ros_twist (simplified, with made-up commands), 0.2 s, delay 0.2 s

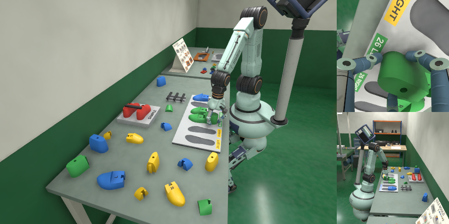R 263 110 28, 1 0 -100, 82 -57 1, 48, tips 0 -29 146, 29 17 147, -30 16 147. Base. Camera 755 798 598, -26 -80 -54, -95 31 -1

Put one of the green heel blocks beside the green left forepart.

twist: {linear: {x: 0.000, y: 0.000, z: 0.000}, angular: {x: 0.00, y: 0.00, z: 0.00}}
gripper: {position: 0.064}
thumb: {thumb_x: 0.000, thumb_y: 0.000, thumb_z: 0.000}
index: {index_x: -0.006, index_y: 0.001, index_z: 0.000}
middle: {middle_x: -0.005, middle_y: 0.002, middle_z: -0.001}
cmd_vel: {linear: {x: 0.000, y: 0.000}, angular: {z: 0.00}}
